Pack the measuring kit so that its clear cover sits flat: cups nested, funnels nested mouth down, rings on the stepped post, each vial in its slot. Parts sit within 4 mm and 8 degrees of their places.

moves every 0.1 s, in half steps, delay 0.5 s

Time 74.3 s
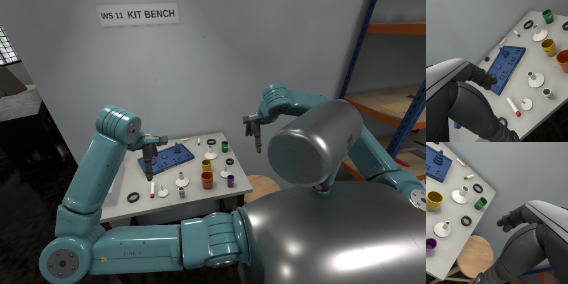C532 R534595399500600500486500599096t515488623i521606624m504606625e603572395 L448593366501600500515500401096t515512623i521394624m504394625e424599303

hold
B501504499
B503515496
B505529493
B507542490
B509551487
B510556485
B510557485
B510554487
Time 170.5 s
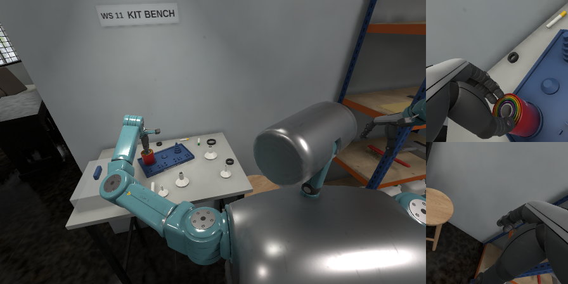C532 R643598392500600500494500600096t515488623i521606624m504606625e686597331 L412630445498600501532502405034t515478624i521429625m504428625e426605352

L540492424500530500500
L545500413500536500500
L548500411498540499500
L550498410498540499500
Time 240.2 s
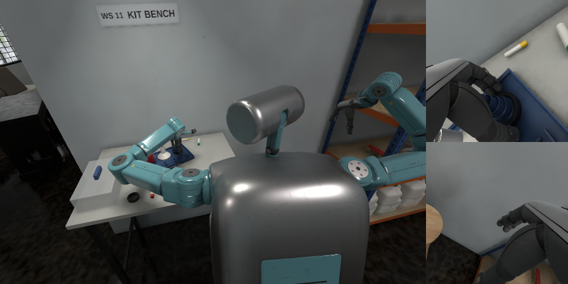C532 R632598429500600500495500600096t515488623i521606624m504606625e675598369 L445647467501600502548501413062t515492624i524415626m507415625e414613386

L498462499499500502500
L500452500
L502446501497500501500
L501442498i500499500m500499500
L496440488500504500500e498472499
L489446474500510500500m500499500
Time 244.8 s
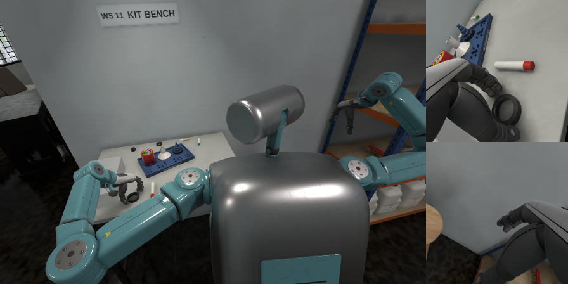C532 R632598429500600500495500600096t515488623i521606624m504606625e675598369 L410649388500600500459500409062t515492624i524415626m507415625e424608301

Lm500505500
Lt500495500i500505500m500505500
Lt500496500i500505500m500505500
Lt500496500i500505500m500505500
Lt500496500i500505500m500505500
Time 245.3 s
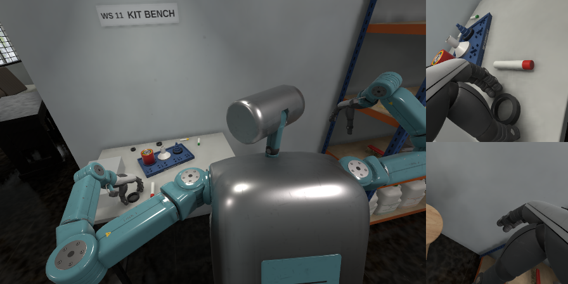C532 R632598429500600500495500600096t515488623i521606624m504606625e675598369 L410650387500600500459500409057t515489624i524417626m507417625e424608301

Lt500496500i500505500m500505500
Lt499500500i500501500m500501500
Lt500496499i500502499m500501499
Lt501491499i499503499m500502499
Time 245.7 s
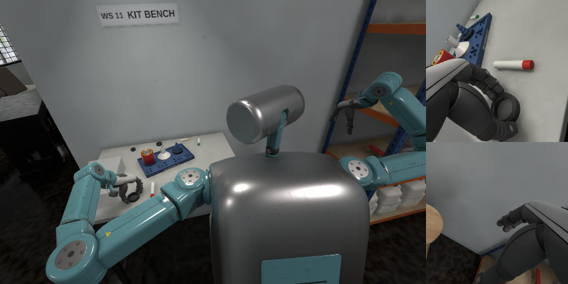C532 R632598429500600500495500600096t515488623i521606624m504606625e675598369 L410650387500600500459500409046t515484624i524423626m506424625e424608301

hold
Li499504499m500504499
L500498500
L500490500
L500480500i500504500
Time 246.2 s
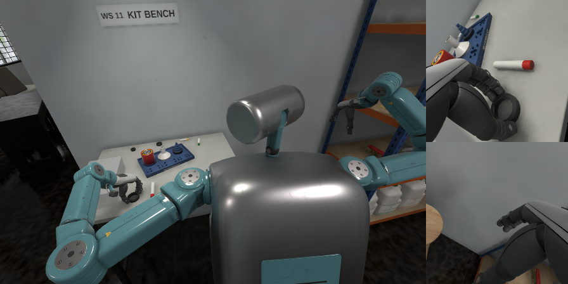C532 R632598429500600500495500600096t515488623i521606624m504606625e675598369 L410650387500600500459500409043t515484624i524425625m506426625e424608301

L500470500
L502466501
L500464500
L500462500
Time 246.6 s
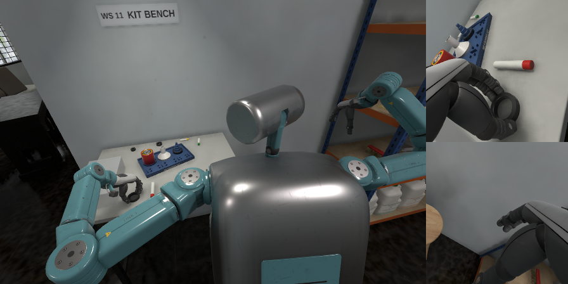C532 R632598429500600500495500600096t515488623i521606624m504606625e675598369 L410649387500600500459500409042t515483624i524425625m506426625e424608301

L500462500
L500464500
L503460503
L506456511500496500500
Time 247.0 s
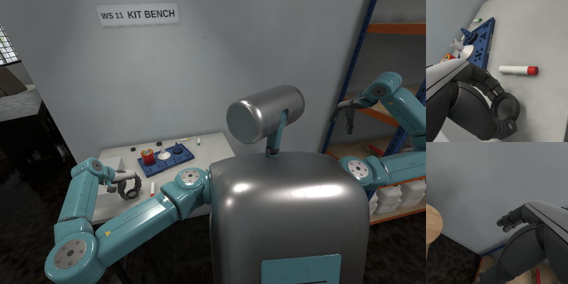C532 R632598429500600500495500600096t515488623i521606624m504606625e675598369 L410643388500600500459500409042t515483624i524425625m507426625e423606302

L511460526500490500500e483492519
L518470540500486500500
L527484561500480500500
L537496578500474500500
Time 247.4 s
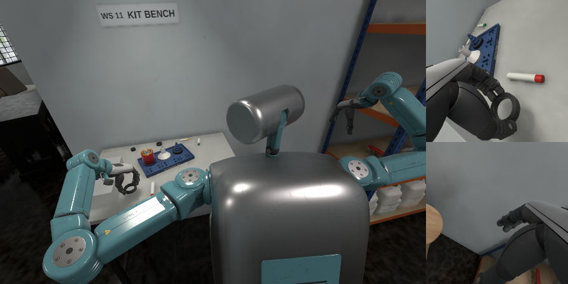C532 R632598429500600500495500600096t515488623i521606624m504606625e675598369 L410635387500600500459500409042t515483624i524425625m507426625e422604303

L540500586500472500500
L539500590503470499500
L538500591503468499500e464492581
L541502595502468501500
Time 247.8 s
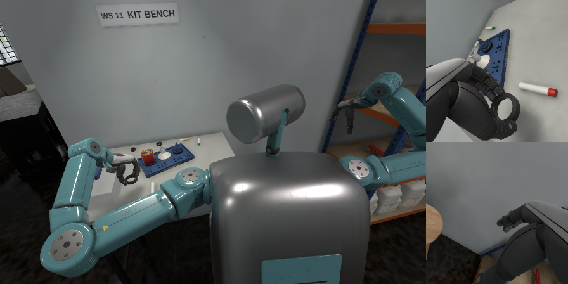C532 R632598429500600500494500600096t515488623i521606624m504606625e675598368 L413627394500600500467500406042t515483624i524425625m507426625e418601308

L541502595502468501500
L539502594502470501500
L539502594500470500500
L540502597500468500500
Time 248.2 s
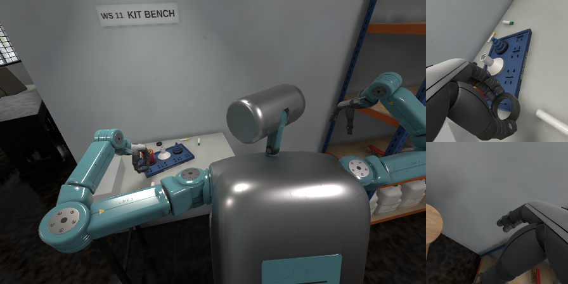C532 R632598429500600500495500600096t515488623i521606624m504606625e675598369 L422627413501600499488500401042t515483624i524425625m507426625e411597322

L540500597502468501500
L540498592502468501500
L537498587502470501500e533516620
L533502581501474503500
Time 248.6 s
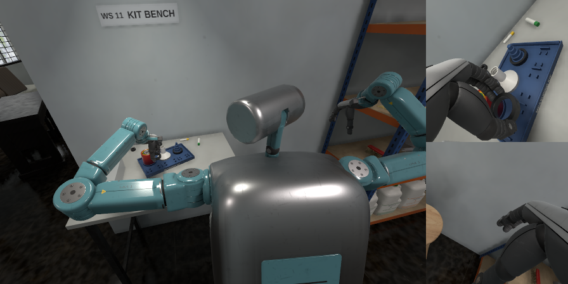C532 R632598429500600500495500600096t515488623i521606624m504606625e675598369 L430627433501600500511500401042t515483624i524425625m507426625e405600348

L527506565501478503500
L521514548500484500500
L512524529500490500500
L505532515
